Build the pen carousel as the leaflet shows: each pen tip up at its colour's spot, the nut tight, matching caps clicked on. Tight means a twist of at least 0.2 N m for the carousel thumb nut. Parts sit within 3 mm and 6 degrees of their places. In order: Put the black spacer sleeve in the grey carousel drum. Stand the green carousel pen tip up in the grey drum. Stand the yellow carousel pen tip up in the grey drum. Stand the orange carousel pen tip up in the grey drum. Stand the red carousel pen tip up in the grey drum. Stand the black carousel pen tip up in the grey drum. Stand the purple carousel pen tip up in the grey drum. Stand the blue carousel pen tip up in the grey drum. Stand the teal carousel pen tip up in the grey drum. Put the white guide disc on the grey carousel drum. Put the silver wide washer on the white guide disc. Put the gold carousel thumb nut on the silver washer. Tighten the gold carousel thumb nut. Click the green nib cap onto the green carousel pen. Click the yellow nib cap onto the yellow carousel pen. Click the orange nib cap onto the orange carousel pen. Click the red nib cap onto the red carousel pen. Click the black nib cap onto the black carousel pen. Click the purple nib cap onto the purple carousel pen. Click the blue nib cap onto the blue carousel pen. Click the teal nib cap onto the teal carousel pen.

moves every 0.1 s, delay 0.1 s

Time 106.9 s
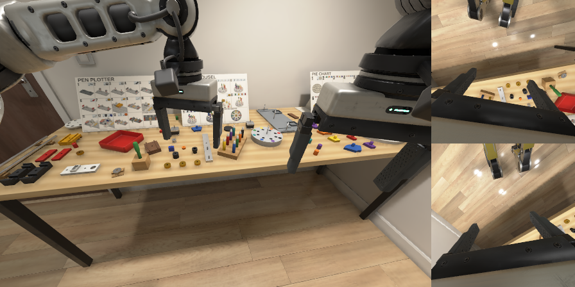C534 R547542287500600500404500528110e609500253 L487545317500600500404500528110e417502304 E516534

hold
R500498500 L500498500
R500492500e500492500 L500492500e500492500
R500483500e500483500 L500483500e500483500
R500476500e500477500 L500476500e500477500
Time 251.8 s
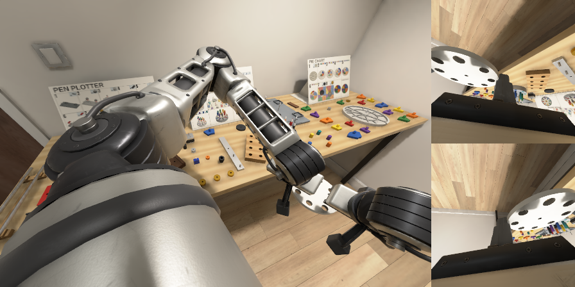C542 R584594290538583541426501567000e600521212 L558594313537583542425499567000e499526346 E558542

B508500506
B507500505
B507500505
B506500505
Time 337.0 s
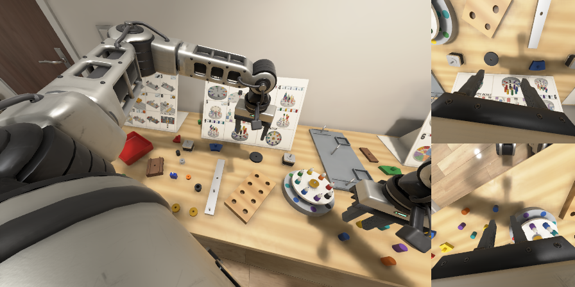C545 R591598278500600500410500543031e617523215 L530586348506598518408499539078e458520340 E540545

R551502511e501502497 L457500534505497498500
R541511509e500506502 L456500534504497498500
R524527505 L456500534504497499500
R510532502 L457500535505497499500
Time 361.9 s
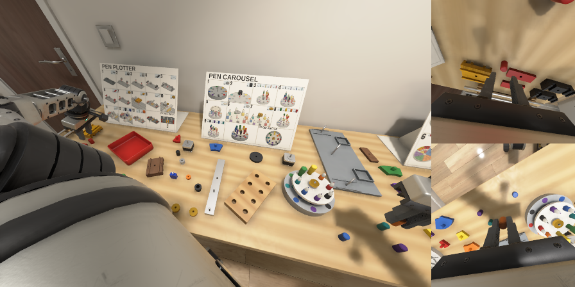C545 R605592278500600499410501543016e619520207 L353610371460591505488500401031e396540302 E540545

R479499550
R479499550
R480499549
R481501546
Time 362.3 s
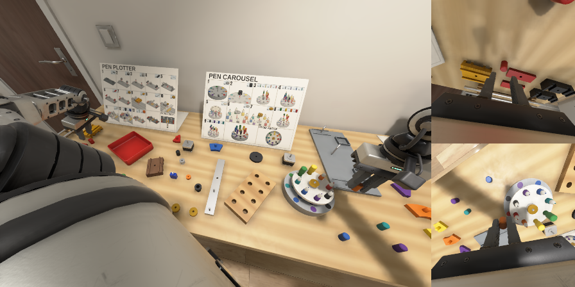C545 R596591300500600499410500543016e612521228 L353610371460591505488500401031e396540302 E540545

R484504539
R490509525
R496512512
R500509503
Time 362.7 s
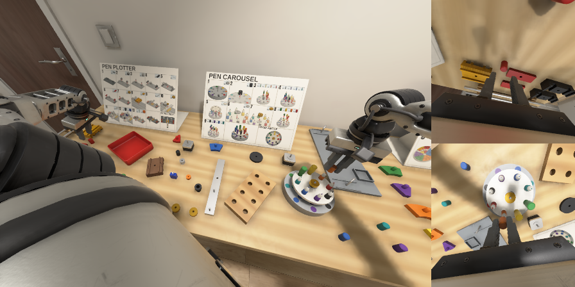C545 R590593314500600499410500543016e602525243 L353610371460591505488500401031e396540302 E540545

hold
hold
R500500500
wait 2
R500507500e499500501
R500513500
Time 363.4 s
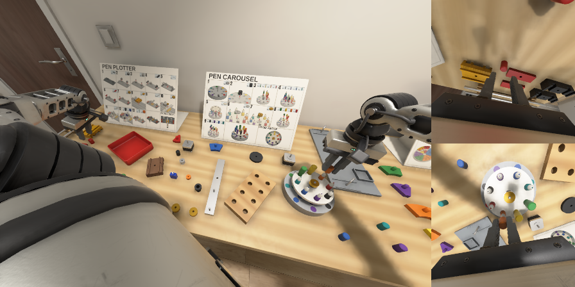C545 R590595314500600500410500543016e601526244 L353610371460591505488500401031e396540302 E540545

R500517500
R500517500
R500515500
R500513500
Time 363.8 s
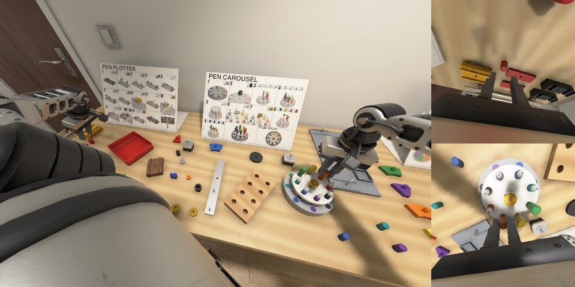C545 R590602314500600500410500543016e601529245 L353610371460591505488500401031e396540302 E540545

R500513499
R500511499
R500505499
R499498499
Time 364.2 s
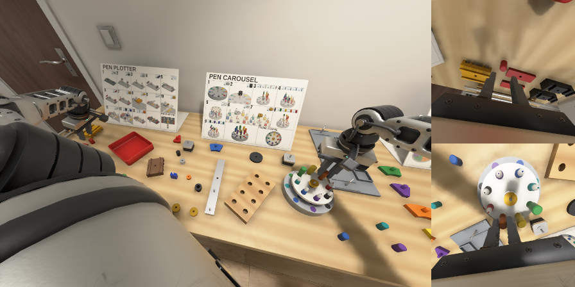C545 R591602315501600500410500543016e601529246 L353611371460591505488500401031e397540303 E540545

R499492499
R500488500
R500491500
hold
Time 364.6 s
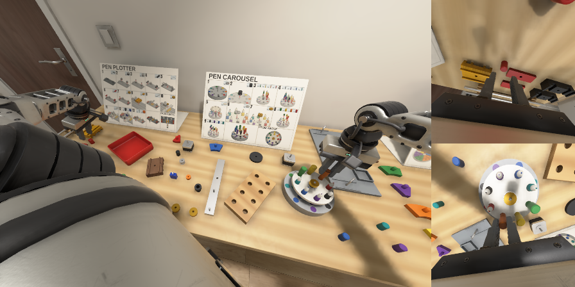C545 R590599314501600500410500543016e601528245 L353610371460591505488500401031e396540302 E540545

hold
R500504500 L500508500
R500507500 L500515501
R500508500 L500517502
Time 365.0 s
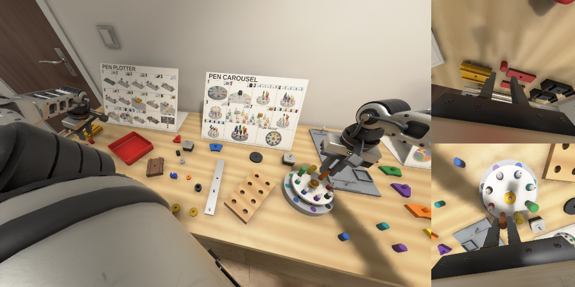C545 R590599314500600500410500543016e601528245 L353612371460591505488500401031e397540303 E540545

R500507500500500500510 L500515502e507493513
R500505500500500500508 L499513500e509484517
L499510499e512484519
L501508500e508491514
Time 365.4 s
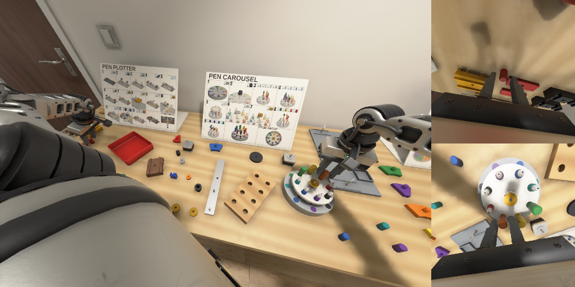C545 R590602314500600500410500543024e601529245 L353618372459591505488500401031e400537308 E540545

L501504500500500500469e505497506
R500493499
R500482499
R506478491500501500500
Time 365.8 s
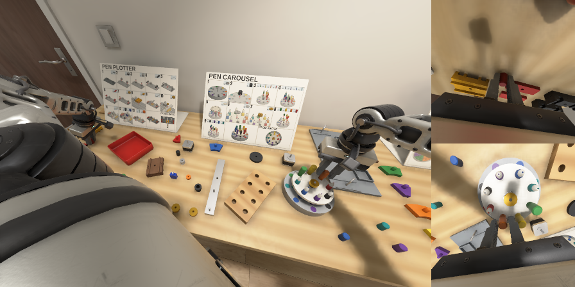C545 R590601314500600500410500543024e601529245 L353620371459591505488500401016e402535312 E540545

R517480479500503500500
R526487468500504500500 L500493500
R530494462500504500500 L501480500
R531499459500505500500e522493460 L500465500
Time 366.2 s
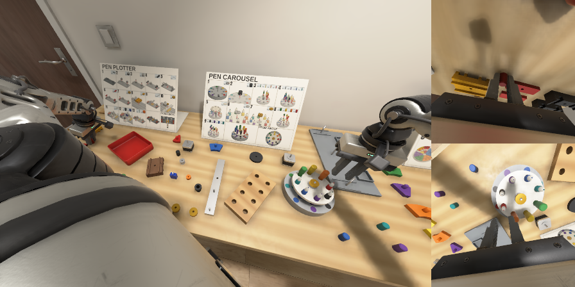C545 R598593304501600500412500547024e610523232 L353618371459591505488500401016e400535309 E540545

R532500459500505501507e519494459 L499453500500500500500
R532500459499505501500 L503447498500501500500
R532500459499505500500 L509446497500502500500
R531500459500505500500 L523458494500505500500
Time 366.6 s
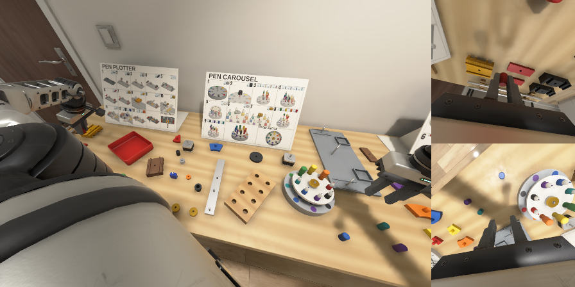C545 R610592289500600500415500553031e616521219 L354601371460592505488500401016e395533301 E540545

R532500459500505500500 L540478489499509501500
R528508464499504500500 L552492486499511501500
R522521471499503500500 L556499485499511500500
R514533482 L557501485499512499500e494499483
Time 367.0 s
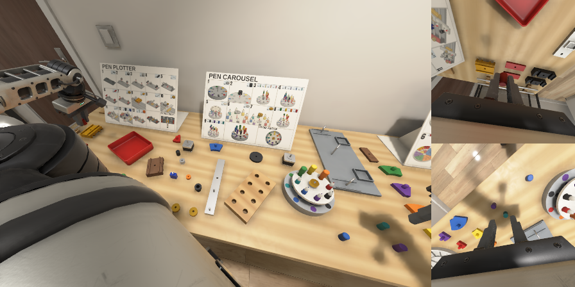C545 R623593272500600500419500558031e620523202 L368589368460591510477500403016e390530291 E540545

R507539492500501499500 L557502485499512499500e495502487
R501535499 L557502484499512499500e498501493
R499525501 L557502484499512499500e499499497
R500513500 L557501484499512499500e500499501
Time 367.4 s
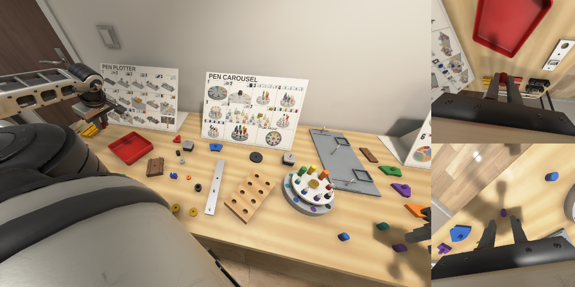C545 R627608267500600500420500560031e620529200 L392589361462591516460500408016e388530285 E540545

L557501484499512499500e502499506
L558502484499512499500e503501512
L558502484499512499500e505502517
L558501485500512500500e507501522
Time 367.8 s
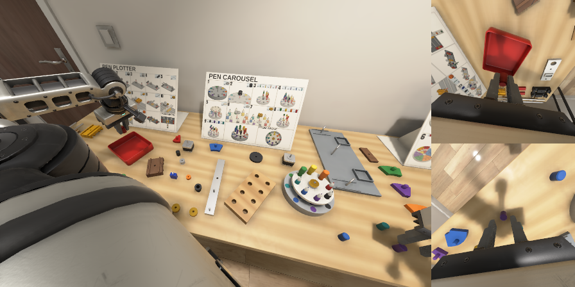C545 R627612267501600500420501560031e620530201 L415589355466591523445500416016e389530287 E540545

L557501484500512500500e510501527
L556501484499512500500
L556501485499512499500
L556500485499512499500
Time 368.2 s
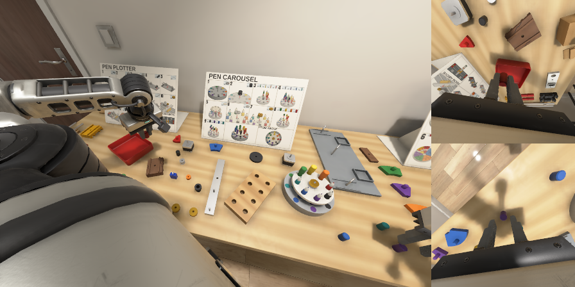C545 R627611267501600500420501560031e620530201 L439589348470591528431500427016e393530298 E540545

L556500485500511500500
L556501485500511500500
L556501484500512500500
L556500484499512499500
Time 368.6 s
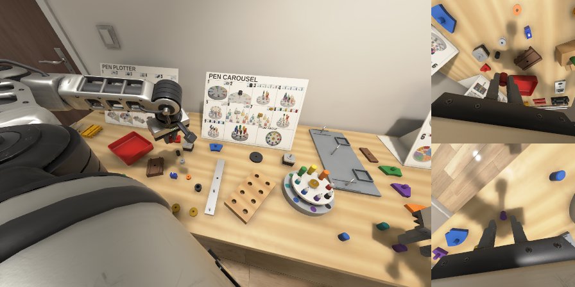C545 R627611267501600500420501560031e620530200 L463589342475591533420500440016e406531316 E540545

L556500485499512499500e552500538
L556500485500512500500
L556499485500512500500
L556500484500512500500
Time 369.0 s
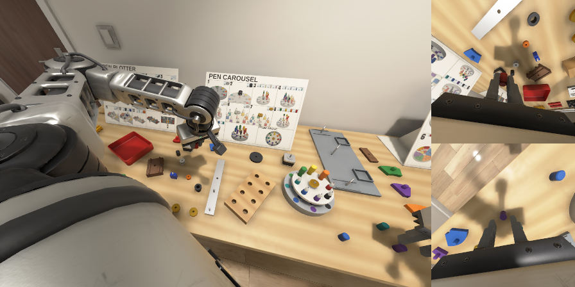C545 R627611267501600500420501560031e620530200 L487589335481591536411500455016e428532333 E540545

L556500484500512499500
L556500484500512499500
L556500485500511499500
L556500484500512500500e558492500
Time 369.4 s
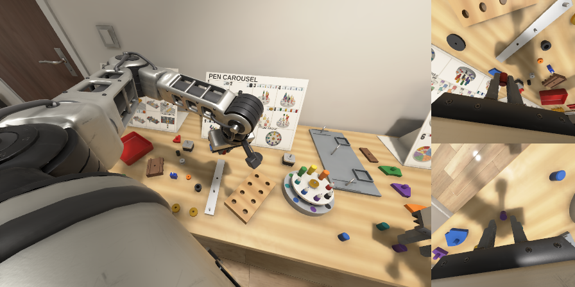C545 R627612267501600500420501560031e620530201 L511589329488591539404500471016e454533340 E540545

L556500484500512500500e555487497
L541499488500509499500e539490494
L519500495
hold
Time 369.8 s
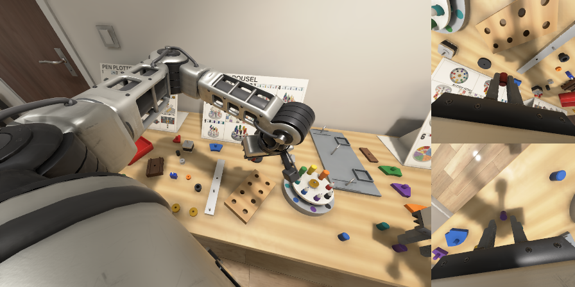C545 R626612267500600500420501560031e620530201 L533589322494591541401499486016e476530339 E540545

hold
L504500499500501500500
L523500493500505500500
L544500487500509500500
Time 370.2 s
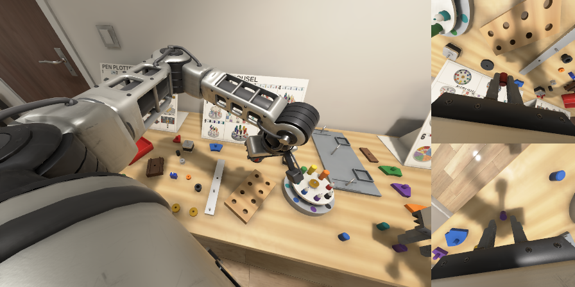C545 R627611267501600500420501560031e620530200 L535589322495591540401500488016e480530338 E540545

L555499484500511500500
L557499484500512500500
L556500484500512500500
L556500484500512499500
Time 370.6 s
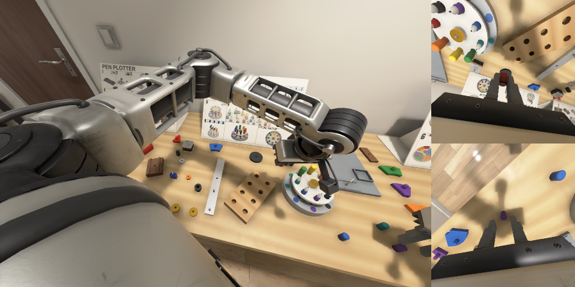C545 R627611267501600500420501560031e620530200 L555589316500591540400500502016e494530332 E540545

L556500484500513499500
L556501484500512499500
L552504485500511499500
L545507487500510499500
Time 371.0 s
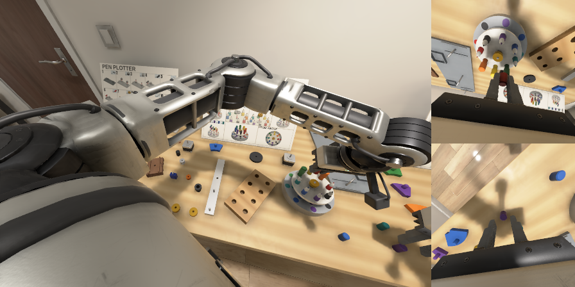C545 R627611267501600500420501560031e620530200 L579589309507592540402500519016e511530321 E540545

L529512492501507499500
L513515497
L503511500500501500500
hold
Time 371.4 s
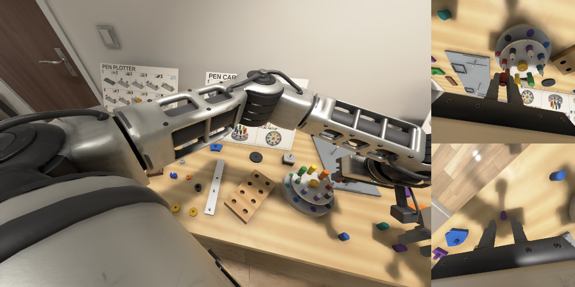C545 R627611267501600500420501560031e620530201 L592594305512591539404500529016e519533311 E540545

L500500500
hold
hold
L501504501
L501509501
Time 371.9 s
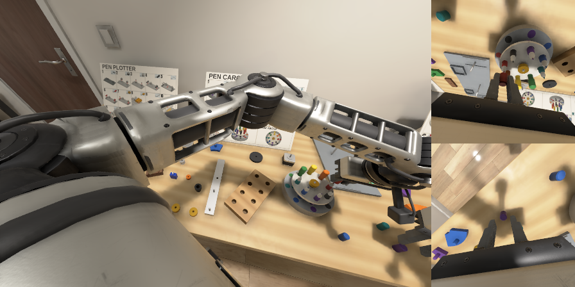C545 R627611267501600500420501560031e620530200 L592595305512591539404500529016e520534311 E540545

L500514501
L500515500
L500514500
L500511500
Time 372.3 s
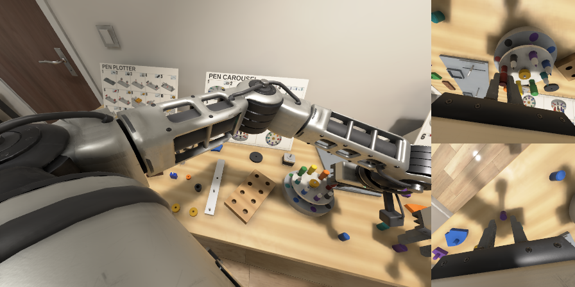C545 R627611267501600500420501560031e620530200 L592601306511591539404500529016e520537310 E540545

L500510500
L499513500
L499513500
L499511500
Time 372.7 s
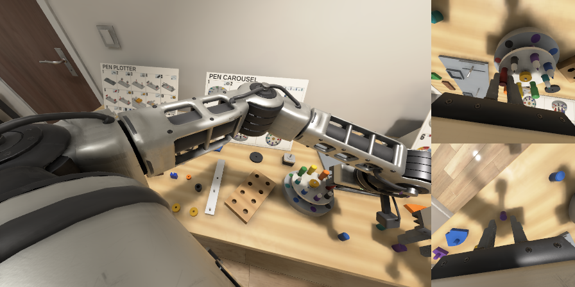C545 R627611267501600500420501560031e621530201 L593602306512591540404500529016e521538310 E540545

L499505500
R501501501 L499498500
L500492500
L500488500
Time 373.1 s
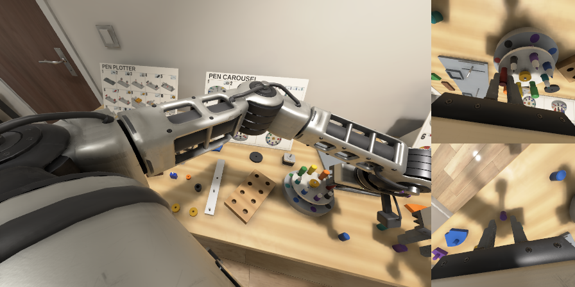C545 R627612267500600500420501560031e620530200 L592601306512591539404500529016e520537310 E540545

L500491500
hold
hold
L500504500
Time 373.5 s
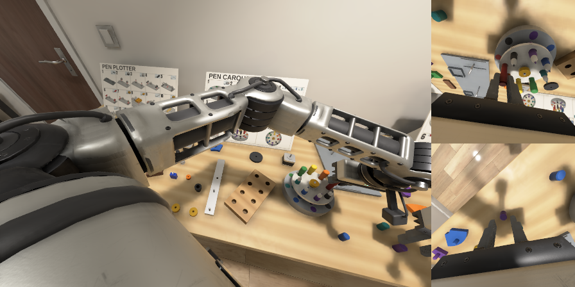C545 R627611267501600500420501560031e620530200 L592598306512591539404500529016e520535311 E540545

L500507500
L500509500
L500507500500500500510
L500504500500500500508
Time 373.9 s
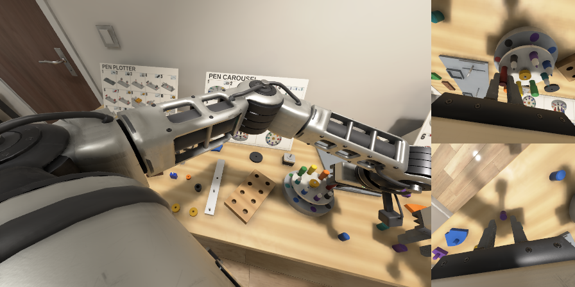C545 R627611267501600500420501560031e620530201 L592601306511591539404500529016e520537310 E540545

hold
hold
L499499500
L499489500
L496478501
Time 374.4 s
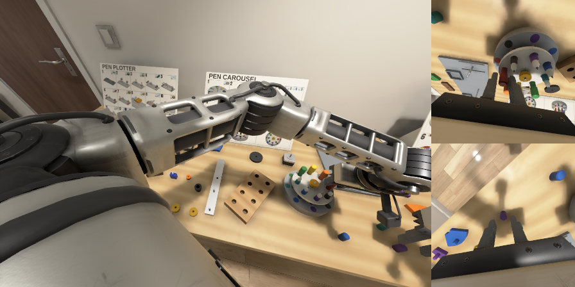C545 R627611267501600500420501560031e620530201 L592601306511591539404500529024e520537310 E540545

L483473506498499500500
L467476512497497500500
L455486517496496500500
L450496518495496501507
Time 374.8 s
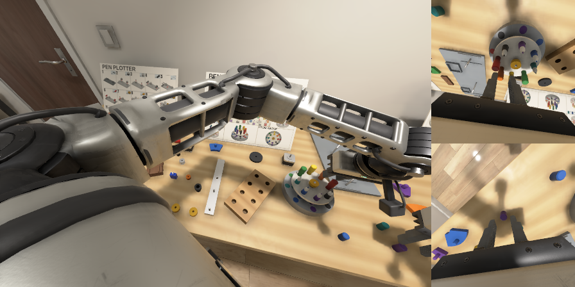C545 R627611267500600500420500560031e620530201 L585592308511592537404501527024e514531318 E540545

L447501519495496502500e455502533
L447501519495496501500e451504530
L447501519495496501500
L447501519495496501500
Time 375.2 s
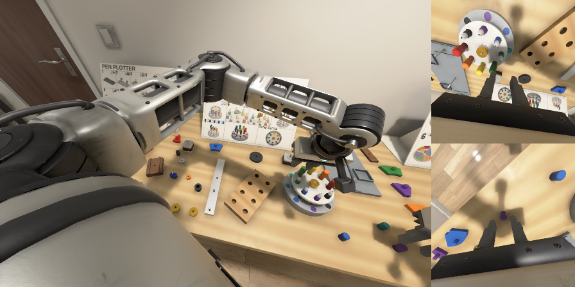C545 R627611267500600500420500560031e620530200 L564590316509595531402502522031e495531332 E540545

L447502519495496502500
L447501519495496502500
L446501518495496501500
L447501518495496501500
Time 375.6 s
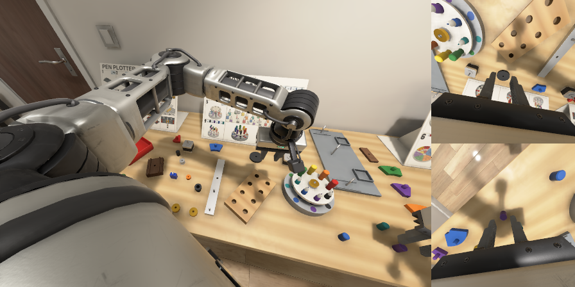C545 R627611267500600500420500560031e620530200 L542590324506597525401502516031e473531340 E540545

L447501518495496501500
L448501519495496501500
L448501519495496501500
L448501518495496502500
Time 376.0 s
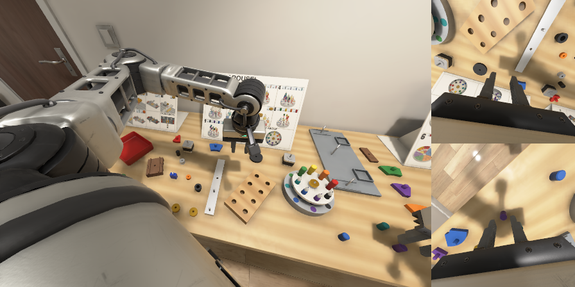C545 R627611267500600500420500560031e620530201 L519591332505598518401503511031e447532339 E540545

L448500518495496502500
L448500518495496501500
L448500519496496501500
L448501519496496501500
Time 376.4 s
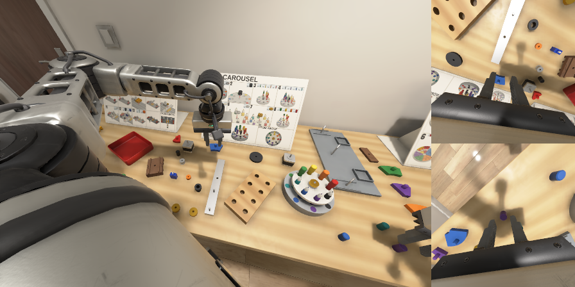C545 R627611267500600500420500560031e620530201 L497591339502599511400502505031e424531331 E540545

L448500519495496501500
L448501518495496501500
L449505518495496501500
L453511517496496501500
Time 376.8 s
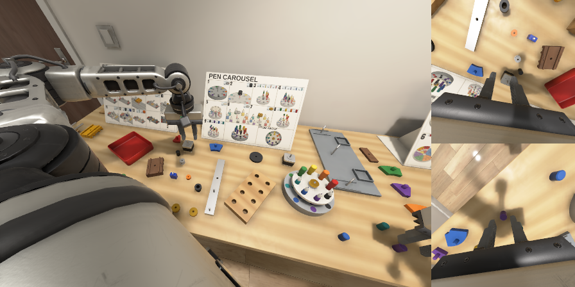C545 R627611267500600500420500560031e620530201 L475591347501600505400501499031e407531318 E540545

L467524512497497501500
L483535506
L494532502
L499522501
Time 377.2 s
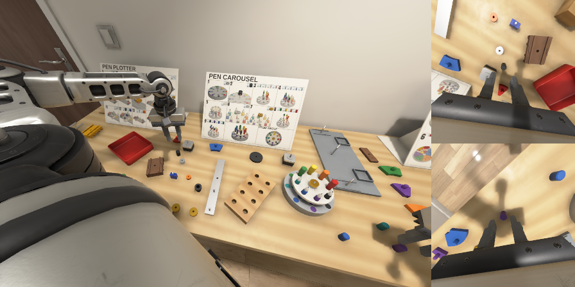C545 R627611267501600500420501560031e620530201 L460600353500600500400500495031e402530312 E540545

L500510500
L500504500
L500500500
hold
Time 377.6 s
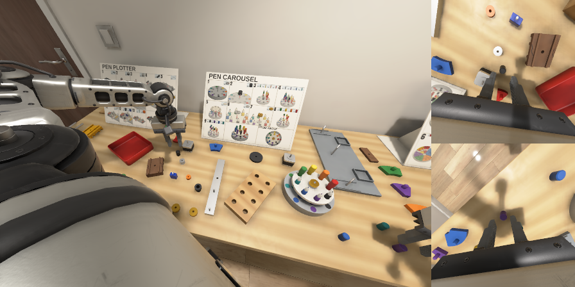C545 R627611267501600500420501560031e620530201 L460606353500600500400500495031e403531313 E540545

hold
L500510501
L500520501
L501527501
L501528500
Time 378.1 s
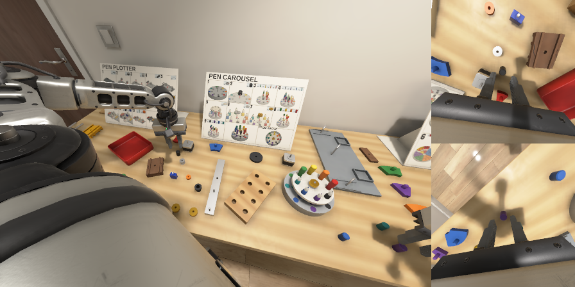C545 R627611267501600500420501560031e620530201 L460610353500600500400500495031e404531315 E540545

L500523500
L499515500
L500507500
hold
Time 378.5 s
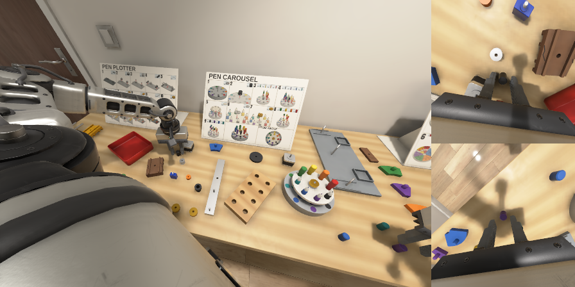C545 R627611267501600500420501560031e620530201 L460620353500600500400500495031e406533317 E540545

hold
L500500500500500500469
hold
hold
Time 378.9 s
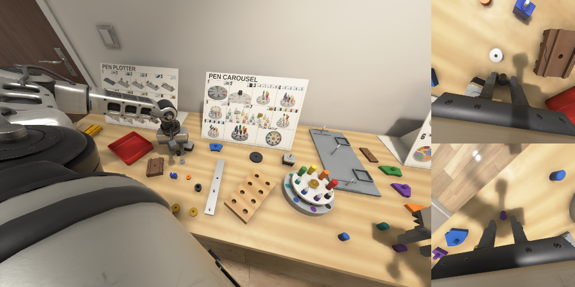C545 R627611267501600500420501560031e620530201 L460621353500600500400500495017e407533317 E540545

hold
L500498500
L500488500
L500476500
L500463500
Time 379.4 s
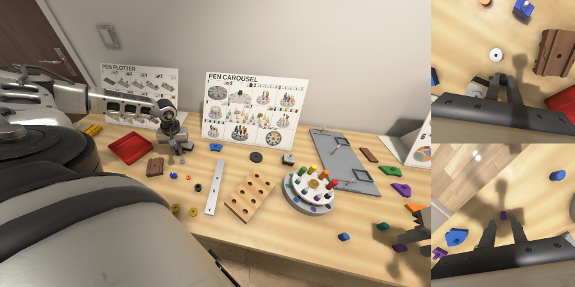C545 R627611267501600500420501560031e620530200 L460619353500600500400500495016e406532317 E540545

L501453500
L505449498
L511452495
L526467488
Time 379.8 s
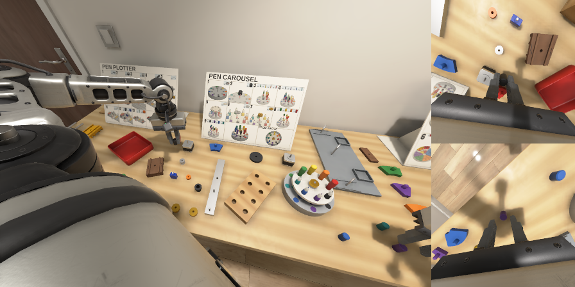C545 R627611267501600500420501560031e620530201 L461600353500600500400501495016e403530313 E540545

L541483482
L549495479
L550498479
L550500478
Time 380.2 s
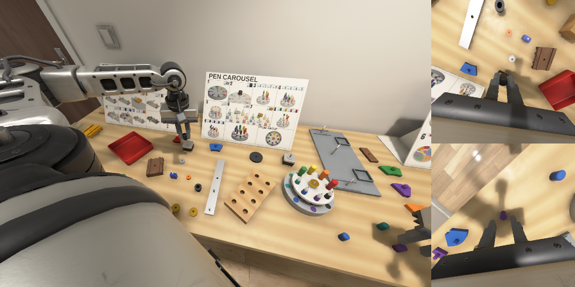C545 R627611267501600500420501560031e620530201 L476591346500600500400500495016e409531320 E540545

L550500478
Re501500500 L550500478e543491527
L549499479e546487525
L549498480
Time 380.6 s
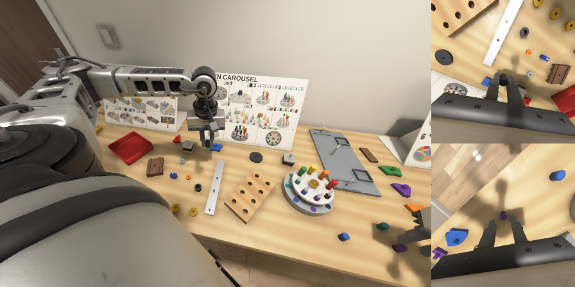C545 R627612267501600500420501560031e620530200 L497591337500600500400500495016e425533332 E540545

L549500478
L550499478
L549499478
L549499478
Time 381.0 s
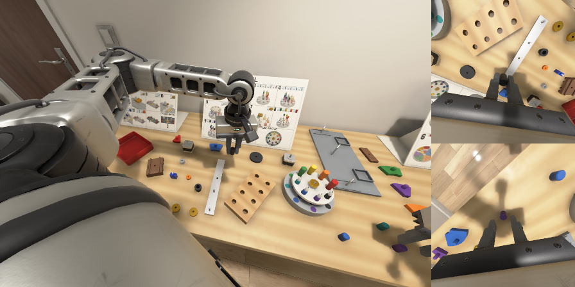C545 R627611267501600500420501560031e620531200 L518590328500600500400500495016e447531339 E540545

Re500496502 L550499478e555498501
L550500478
L550499479
L549499479
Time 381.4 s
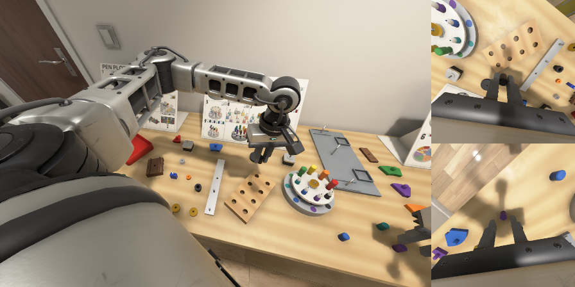C545 R627612267501600500420501560031e620529201 L539590319500600500400500495016e471531340 E540545

L549499479
L549499479
L550499479
L550500479
